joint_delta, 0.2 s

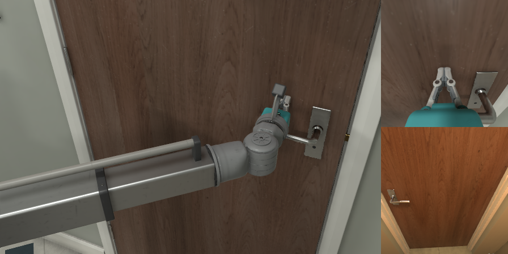R joints -86 207 179 90 -49 90, -22 1003 1085, -70 71 0, 71 70 0, 0. Torso joints 585. Camera 633 536 1641, -73 26 -63, 36 93 -4

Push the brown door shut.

R501498498501498499500
